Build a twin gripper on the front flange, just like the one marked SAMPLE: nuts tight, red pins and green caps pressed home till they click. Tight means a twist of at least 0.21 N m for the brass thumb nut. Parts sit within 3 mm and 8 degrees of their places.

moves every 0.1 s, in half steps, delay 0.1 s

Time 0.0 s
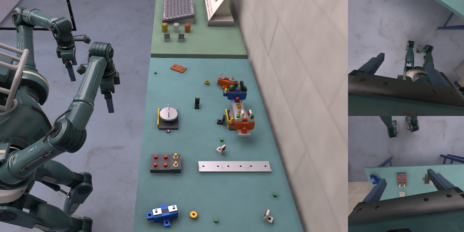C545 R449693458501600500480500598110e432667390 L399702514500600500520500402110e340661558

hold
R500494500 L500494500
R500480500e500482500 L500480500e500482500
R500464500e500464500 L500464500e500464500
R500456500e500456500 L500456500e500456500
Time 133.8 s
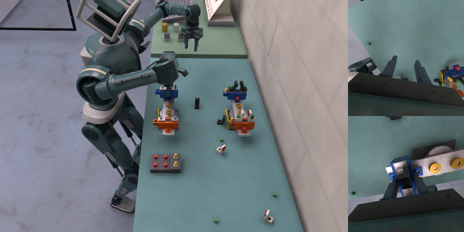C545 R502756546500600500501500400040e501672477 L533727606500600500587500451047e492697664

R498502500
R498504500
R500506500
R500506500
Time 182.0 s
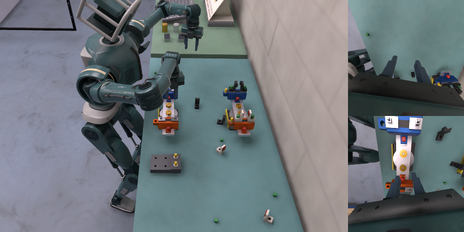C545 R507736511501600501595499532030e486673439 L533727605500600500596500471047e493697664

R511510378498476500500e423526421
R509510380498476500500e421530431
R511510380498478500500e421536439
R511510380500478500500e422532451
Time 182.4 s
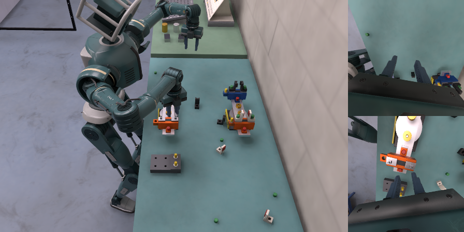C545 R509738484501600500588499548030e469680420 L533727605500600500596500471047e493696664

R511510378498478502500e428528461
R511514380498478500500e432526469
R509530390498476500500
R509548404498478500500
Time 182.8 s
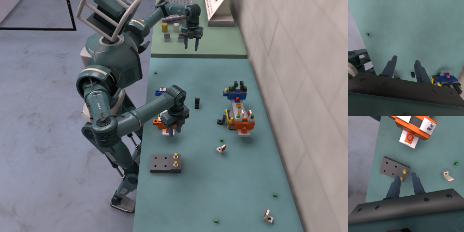C545 R511741458500600501578499562030e452687411 L533727605500600500596500471047e493696664

R507570434498484500500
R504582462498490500500
R502568482
R502544496
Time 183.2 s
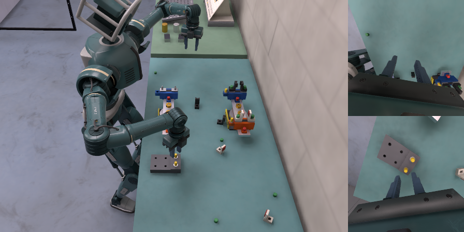C545 R513755442500600500570500572030e446694408 L533727605500600500596500471047e493696664

R500522500500500498500
hold
hold
hold
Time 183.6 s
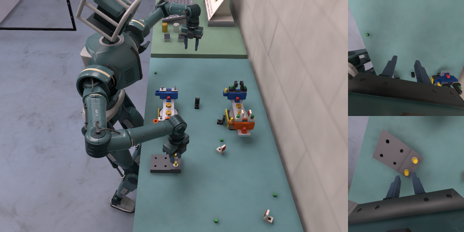C545 R513761441500600500569500572030e446695408 L533727605500600500596500471047e493696664

R502514502
R502526502
R500532502
R500530502
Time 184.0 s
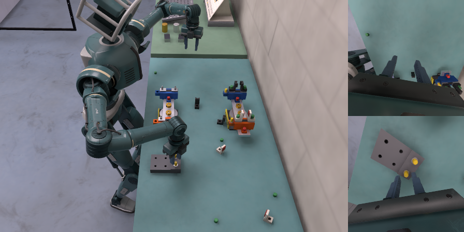C545 R513764442500600500569500572030e447696408 L533727605500600500596500471047e493696664

R500528500
R502522500e506496502
R500512500e504496502 Le496492502
hold
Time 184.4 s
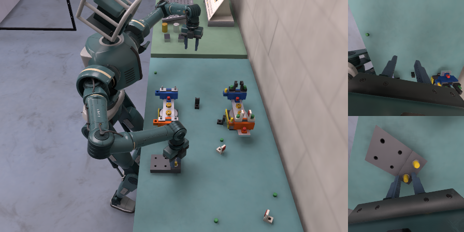C545 R513770442500600500569500572030e448697409 L533727605500600500596500471047e493697664

L498500500
hold
R500500500500500500470
hold
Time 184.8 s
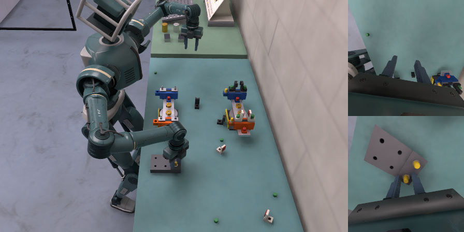C545 R513770442501600500569500572030e448697409 L533727605500600500596500471047e492695664

hold
hold
hold
hold
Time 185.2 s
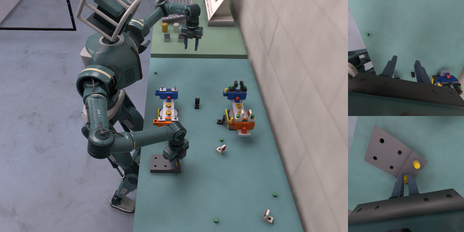C545 R513770442501600500569500572012e448697409 L533727605500600500596500471047e492695664

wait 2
R500486500
R500468500
R500446500
R500430504500498500500
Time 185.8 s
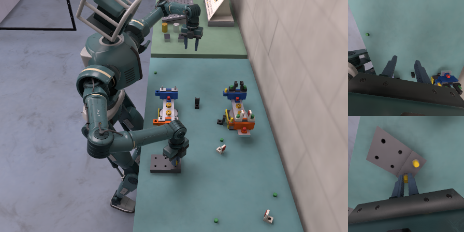C545 R513767442501600500569500572012e448696408 L533727605500600500596500471047e492695664

R492426522500488502500
R480426544500476502500
R467440568500466500500
R457456586500460500500e512476506
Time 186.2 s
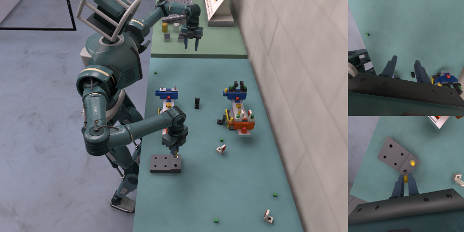C545 R511751447500600500562500578012e446693408 L533727605500600500596500471047e492695664

R453464596500458502500
R453466596502460502500
R455466598502460500500
R455466596502460500500
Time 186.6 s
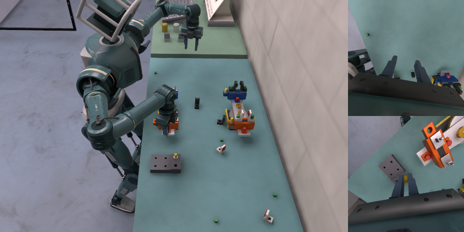C545 R501742467501600499535501594012e451687410 L533727605500600500596500471047e492696664

R453470596502460502500e556460531
R457480588502462502500e558460537
R469508564502472500500
R484536538502484500500
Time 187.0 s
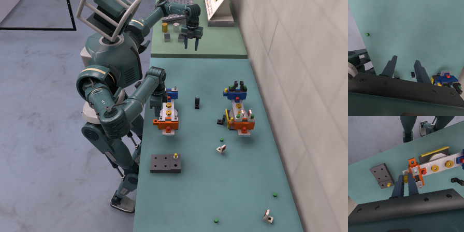C545 R490736489501600499503501600012e466679419 L533727605500600500596500471047e492695664

R492542516
R498532504
R500518500
hold
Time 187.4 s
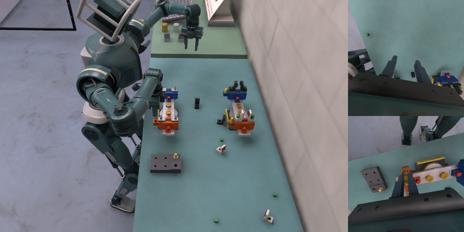C545 R488744492500600500498500600012e469682420 L533727605500600500596500471047e492695664

hold
hold
R498504500
R498508500
R500510500
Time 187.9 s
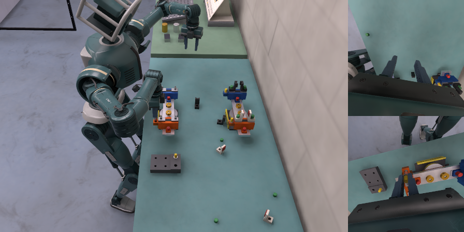C545 R488745492501600500498500600012e469682419 L533727605500600500596500471047e492695664

R502508500
R502508500
R500508500
hold
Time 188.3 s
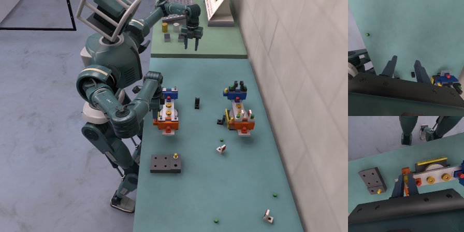C545 R488747492501600500499500600012e469683419 L533727605500600500596500471047e492695664

hold
hold
R500510500
R500522500
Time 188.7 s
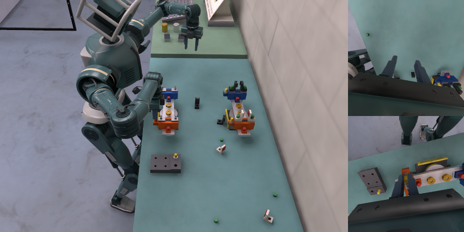C545 R488748492501600500498500600012e469684419 L533727605500600500596500471047e492695664

R500526500
R498524500
R498514502
hold
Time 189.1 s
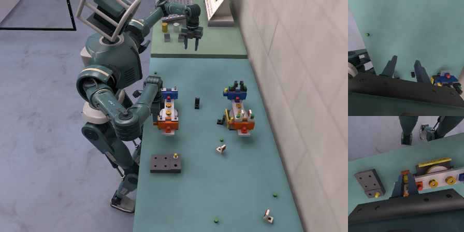C545 R488753492501600500499500600012e470687419 L533727605500600500596500471047e492695664

hold
R498502500500500502514
R498502500500500502509
hold
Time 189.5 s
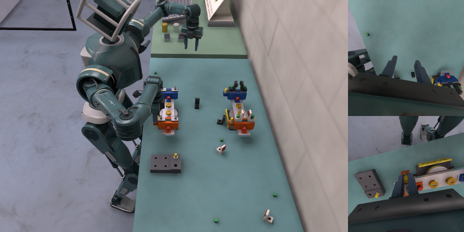C545 R488753492500600500499500600016e471687420 L533727605500600500596500471047e492695664

hold
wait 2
R502484500500500500509
R504464498e488474496
R508442490500502498500
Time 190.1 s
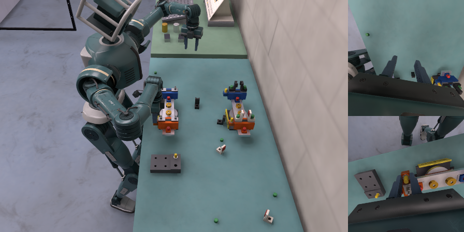C545 R488752492500600500498500600023e471686420 L533727605500600500596500471047e492695664

R516432476500508500500
R535462444500516500500
R553502416500522500500
R559526403500526500500
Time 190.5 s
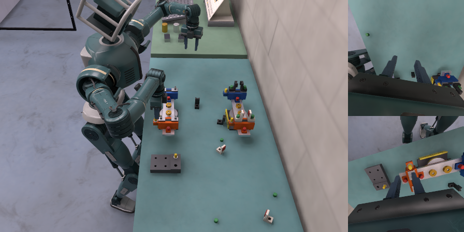C545 R492740486501600500505500600030e463682416 L533727605500600500596500471047e492695664

R559532401498526500500
R561534403498526500500e468520486
R559540407498526500500
R545554426498522500500
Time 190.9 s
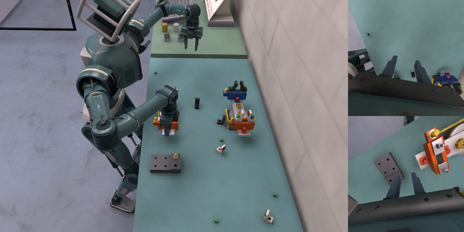C545 R506746464500600500524500597030e453689411 L533727605500600500596500471047e492696664

R528564452498516500500
R514556478
R504542494500502498500
R500522500
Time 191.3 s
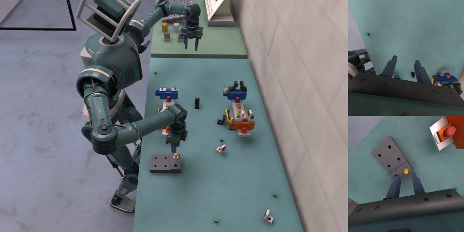C545 R513758453500600500536500593030e452694410 L533727605500600500596500471047e492696664

R500506500
hold
hold
R500512500
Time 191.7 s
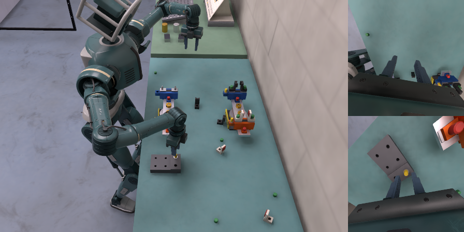C545 R513761453500600500536500593030e452695410 L533727605500600500596500471047e492696664

R500526500
R500532500
R500530500
R498526500
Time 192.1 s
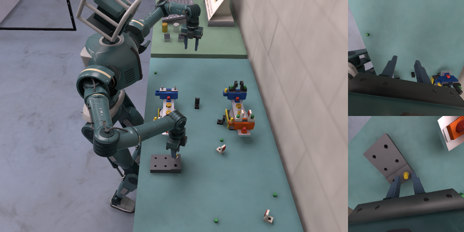C545 R513767453500600500536500593030e453696410 L533727605500600500596500471047e492696664

R500520500
R500512500
R500504500
hold
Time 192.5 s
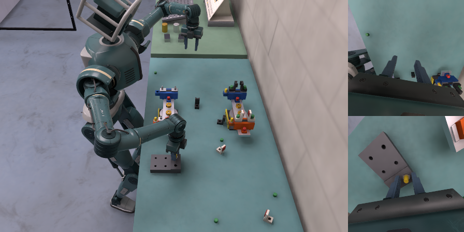C545 R513770453500600500536500593030e453698410 L533727605500600500596500471047e492696664

hold
R500500500500500500470
hold
hold
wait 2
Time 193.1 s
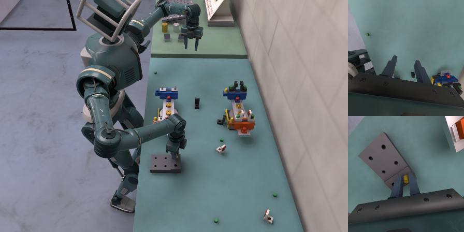C545 R513770453500600500536500593013e453698410 L533727605500600500596500471047e492696664

hold
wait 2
R500482500e498486500 L500500500500488500500
R500462500 L500502500498476500500
R500440500 L498502502498482500500
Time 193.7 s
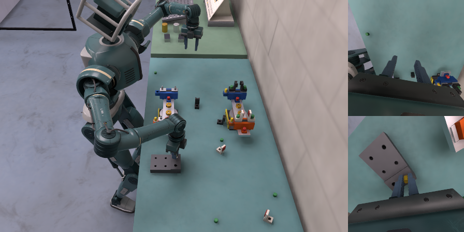C545 R513769453500600500536500593012e453697410 L533727605500600500597500475047e492696664

R500422502
R502410508 L500500500
R504410518500502500500
R506414540500508500500
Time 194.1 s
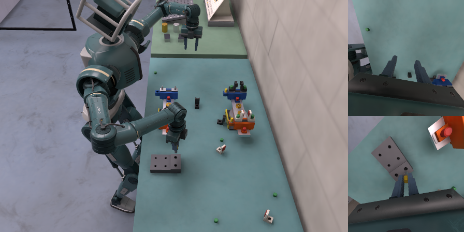C545 R513753453501600500536500593012e451692410 L532727605500600500598500483047e491696664

R505424562500510502500e542458522
R507442588500512502500e560456533
R509464606500514500500e572460543
R511480616500514500500e581466555
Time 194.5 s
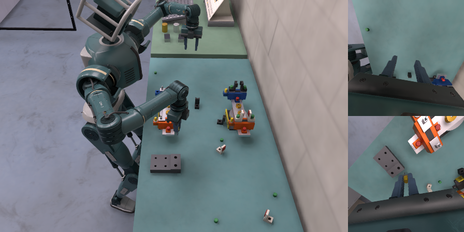C545 R514736467500600500543500590012e460683414 L532727605500600500598500483047e492696664

R511490622500514500500e583468565
R511494624502514500500e581472573
R511494622502514500500e577474581
R511496622502514500500e571476589
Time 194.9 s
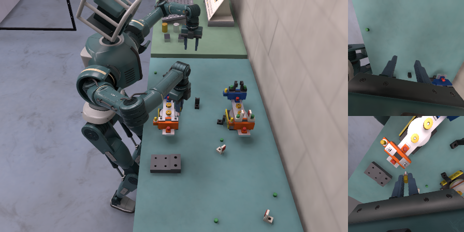C545 R516733493500600499553501585012e478676429 L533727605500600500598500483047e492696664

R509496624502514500500
R511494622500514498500
R511494620500514498500
R509494618502514500500
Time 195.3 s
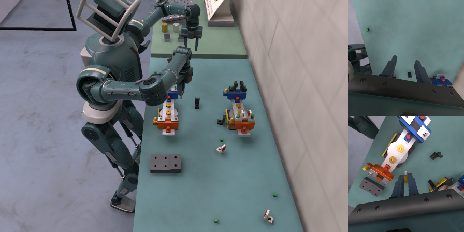C545 R518732521500600499562501579012e493671450 L533727605500600500598500483047e492696664

R509494608502512500500e527492598
R507498578502508498500e513490574
R506500546502506498500e508498544
R504500520
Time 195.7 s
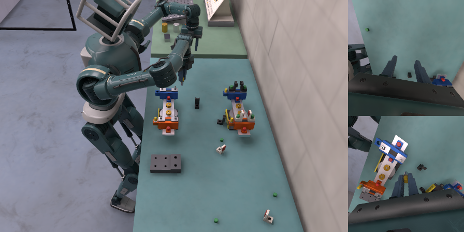C545 R519731544500600499568501573012e499669472 L533727606500600500598500483047e492696664

hold
hold
hold
B500499502
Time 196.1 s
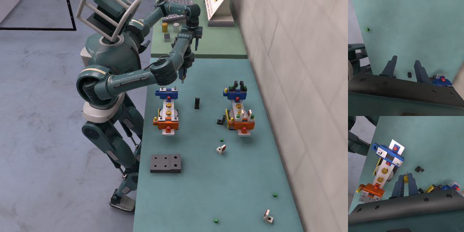C545 R520731546500600500569500572012e500670474 L533727605500600500598500483047e492696664

B499495508
B498491516
B497486525
R500500500 B496482533
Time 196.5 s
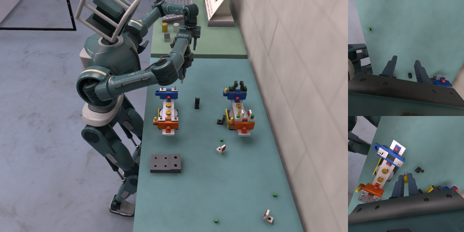C545 R518731547500600500566500575012e501670474 L528727607500600499599500487047e484696663

B496478540
B495474546
B495471552
B494468558
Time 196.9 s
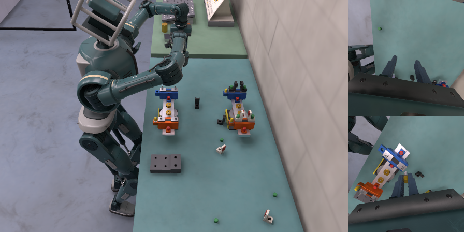C545 R513731548500600500557500582012e505670474 L516727609500600499600500499047e469696661

B494466562
B494465563
B494464565
B494463567
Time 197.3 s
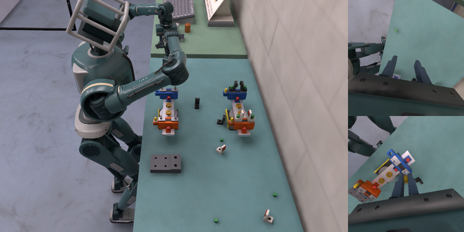C545 R505731550500600500540500592012e511670475 L496727610500600500598500518047e440696652

B494463565
B494464564
B495466562
B495468558
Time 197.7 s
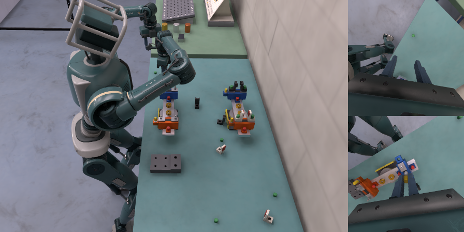C545 R496731549500600500520500598012e517670477 L475727606501600500593500538047e412696636

L502500502500500502500 B495470553
B495474547
B496478541
L500502500 B496482533
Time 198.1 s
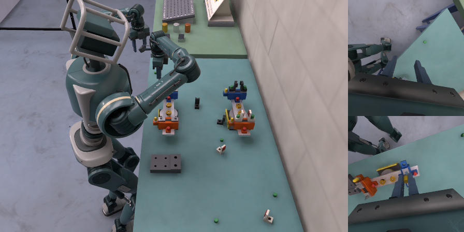C545 R490731547500600500505500600012e522670480 L460727600500600500586500552047e393696619

B497486526
B498490518
B499495510
hold
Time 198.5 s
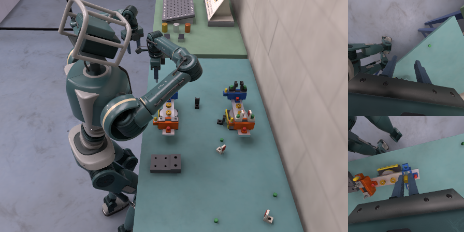C545 R487731546500600500497500600012e524670481 L453727597500600500582500558047e384696610

hold
hold
hold
R500512498 L502498498500488500500
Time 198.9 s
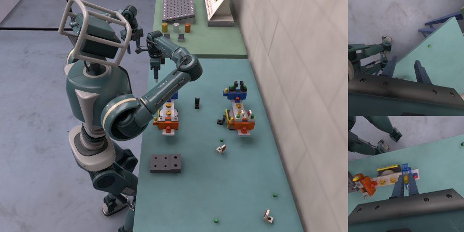C545 R486731546500600500497500600012e524670482 L453727597500600500582500558047e383696609

R502526496 L504498496500478500500
R504544494 L504500498500484500500
R504554494
R502548496 L500500500
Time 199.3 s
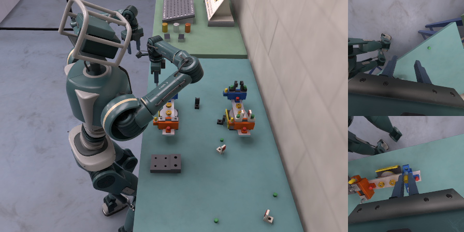C545 R487739546500600500497500600012e525672482 L454727597500600500575500566047e384695609

R500530500
R498516500
hold
hold
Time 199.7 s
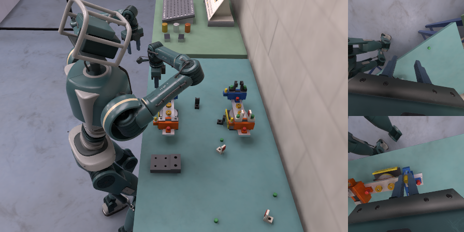C545 R487745545500600500497500600012e526676483 L454727596500600500575500566047e384695609

hold
R502502502
R502504504
hold
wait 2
